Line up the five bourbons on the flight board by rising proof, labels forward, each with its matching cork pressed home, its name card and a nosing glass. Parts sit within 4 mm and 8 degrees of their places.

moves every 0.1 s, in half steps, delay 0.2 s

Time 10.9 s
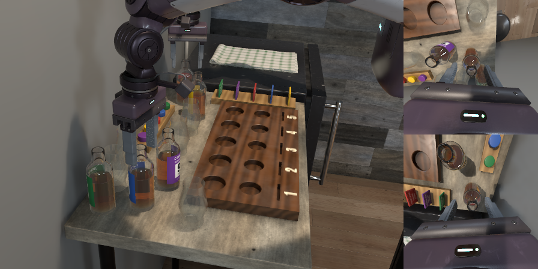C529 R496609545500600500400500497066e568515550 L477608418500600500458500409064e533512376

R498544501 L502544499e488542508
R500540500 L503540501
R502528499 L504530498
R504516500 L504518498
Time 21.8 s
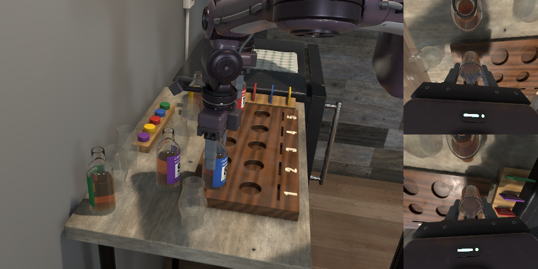C529 R533618520500600500500500600062e582518566 L513618431500600500535500594050e535519366

hold
hold
L502498499
hold
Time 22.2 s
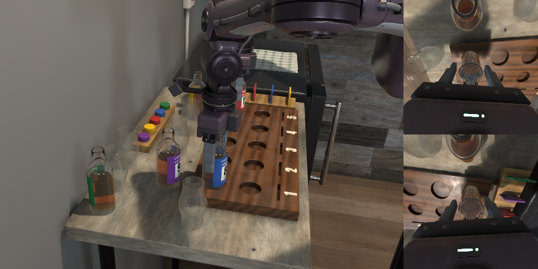C529 R533619520500600500500500600066e582518566 L514618431500600500535500594066e535519366

hold
hold
R502492499 L502496499
R502482499 L504494498
R502468499 L504492498
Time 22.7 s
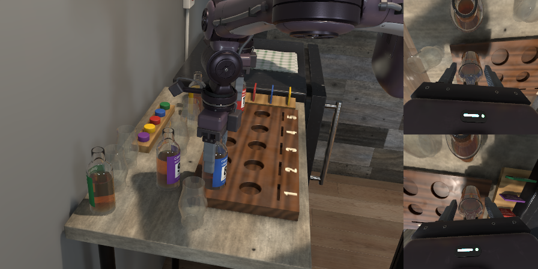C529 R533619520500600500500500600066e582518566 L513618431500600500535500594066e535519366

R503458501500498500500 L502490499
R503456501500492500500 L502488499
R503458501500486500500 L502484499e500488504
R502464499500480500500 L502480499e502486504
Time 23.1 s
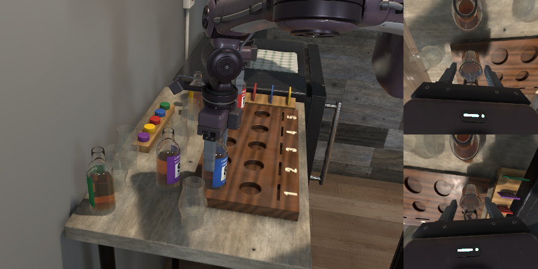C529 R533610521500600500498500600066e585515566 L513616431500600500535500594066e535518365

R502468499500472500500 L502478499
R502470499500468500500 L502476499
R502470499500466500500e501478493 L502470499
R502474499500464500500 L504466498
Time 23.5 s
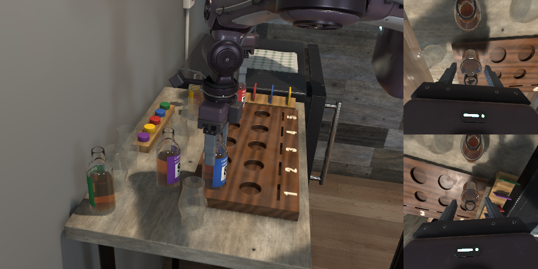C529 R532604521500600500481500598066e586512567 L513612431500600500535500594066e536515365

R499474498500462500500 L502464499
R497476499500464500500 L502464499
R496480500500464500500e496476487 L500468500e505474506
R493484499500464500500e495468480 L496470502e505468511
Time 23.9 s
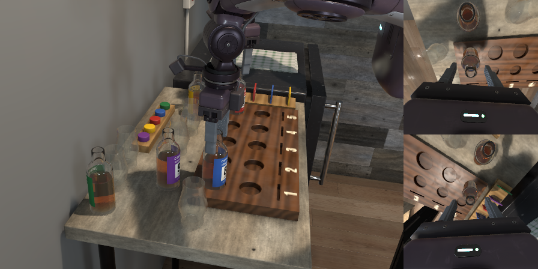C529 R532598521500600500454500589066e587508566 L513605430500600500535500594066e538512364

R491486500500464500500e491476482 L494472501500498500500e505474511
R487490500500464500500 L492476502
R482492500500464500500 L490482503500498500500
R480494501500464500500 L484486503
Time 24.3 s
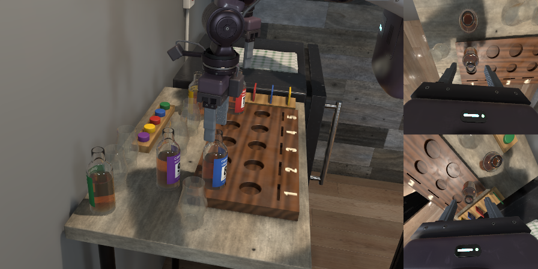C529 R529595521500600500429500570066e587503563 L512598431500600500534500594066e539507365

R479496499500464500500 L478488506500498500500
R478498500500464500500 L477492507500496500500
R476500501501464502500 L474496506
R475500499501464502500 L470498506500496500500
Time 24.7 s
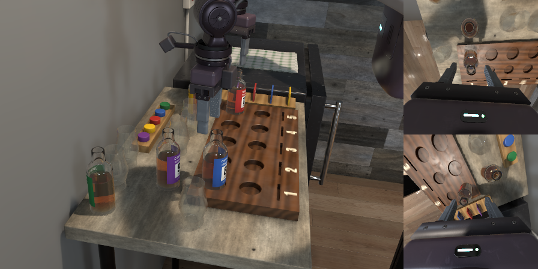C529 R524594521501600500412501547066e584501560 L507596432500600500533500595066e538506368

R478500500500464500500 L468500507
R478498500500464500500 L468500507500496500500
R476498501500464500500 L468498507498494501500
R476500501500464500500 L470498506e493498530
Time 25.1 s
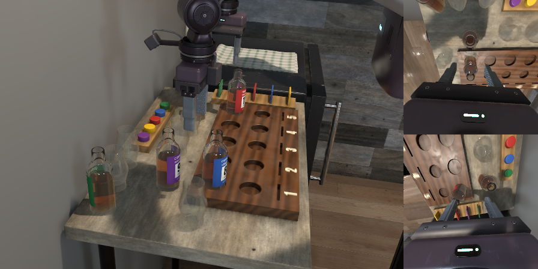C529 R518594521500600500402500521066e580501556 L499596434500600500530500595066e536506372

R478500500501464502500 L472500507501496502500e493498528
R478500500501466502500 L474504506501496502500
R477500498500464500500 L479510503500496500500
R479504499500464500500 L486512503
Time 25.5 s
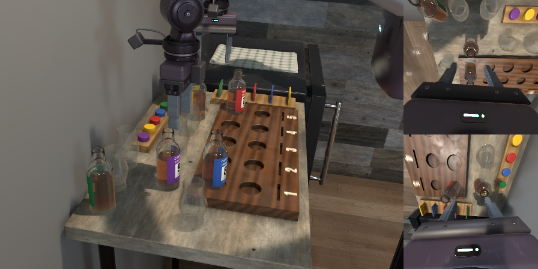C529 R513594521500600500400500496066e577500552 L493596435500600500527500596066e535506377

R482506500498464501500 L488514503501496502500
R486508498498464501500 L492518502
R487508500501464502500e481516489 L496520502500498500500
R489510501501464502500e479524494 L499522503500496500500
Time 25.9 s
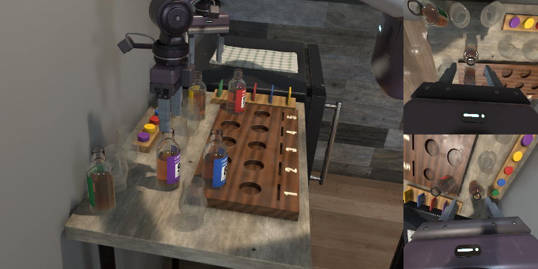C529 R508596521501600499405500469066e573500549 L489599436500600500524500597066e534509379

R491514500500464500500 L503528501
R493518499500464500500 L503532501500498500500
R496520500500464500500e487522495 L504534498500496500500
R500520500501464502500e489524501 L502532499
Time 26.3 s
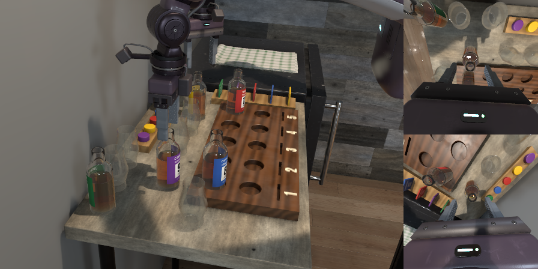C529 R505599521500600500418500443066e571503548 L489605436500600500522500597066e532512380

R503522501501464502500e489516496 L502528499
R500524500500464500500e488522497 L504526500
R502526499500466500500e486526498 L504524498
R503526501500468500500 L501524497
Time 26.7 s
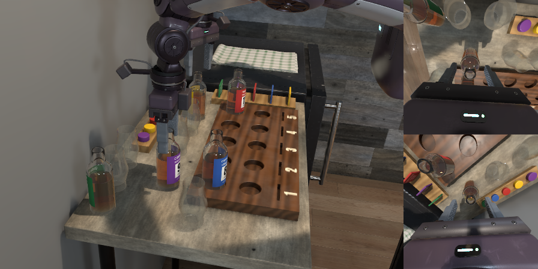C529 R504605521500600500440500420066e569507548 L489613436500600500521500598066e531515381

R502528499500470500500e489522496 L501522497
R504534498500476500500e489532501 L502518499
R506538499498482501500 L503514501
R504540500500490500500 L503510501
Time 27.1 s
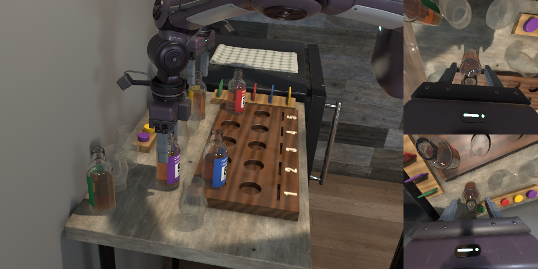C529 R504611521500600500457500410066e568512549 L489618436500600500521500598066e530518382

R503540501501496502500 L504508498
R504530498 L504506498
R504518498
hold
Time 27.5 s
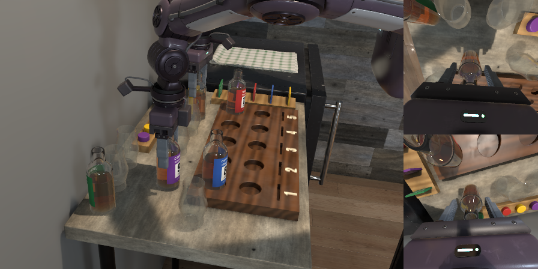C529 R505620521500600500464500407066e566517549 L489621436500600500521500598066e530519382

R502500499
R502498499
hold
R503498501500500500460 L502498499500500500460
R503498501500500500460 L504498498500500500460
